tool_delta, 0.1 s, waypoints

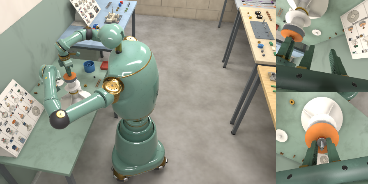R -462 978 1223, 0 100 0, 57 0 -82, 22. L -522 918 1073, -27 77 58, -91 0 -42, 36. Base. Camera 1992, 0 69 73, 100 0 0

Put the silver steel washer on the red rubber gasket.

R500500501500500500516 L500499500500500500501 B501500500
